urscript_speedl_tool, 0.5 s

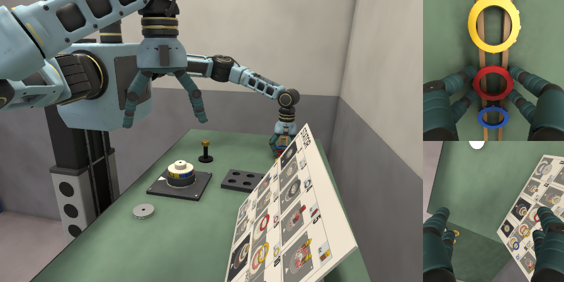R -84 131 481, 0 100 0, 97 0 25, 112, tips 19 -66 131, 19 66 131, -19 66 131, -19 -66 131. L 292 427 1017, 0 100 0, -97 0 26, 39, tips 19 27 131, 19 -29 131, -19 -30 131, -19 29 131. Base. Camera 451, 0 35 94, 100 0 0

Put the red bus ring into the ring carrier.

speedl(in_tool([0.000, 0.000, 0.000, 0.00, 0.00, 0.00]), a=5) # right
rq_move(0) # right
set_thumb([0.000, 0.000, 0.000]) # right
set_index([0.000, 0.000, 0.000]) # right
set_middle([0.000, 0.000, 0.000]) # right
set_ring([0.000, 0.000, 0.000]) # right
speedl(in_tool([0.132, 0.132, -0.088, 0.00, 0.00, 0.64]), a=5) # left
rq_move(199) # left
set_thumb([0.000, 0.000, 0.000]) # left
set_index([0.000, 0.000, 0.000]) # left
set_middle([0.000, 0.000, 0.000]) # left
set_ring([0.000, 0.000, 0.000]) # left
set_base([0.000, 0.000, 0.000])
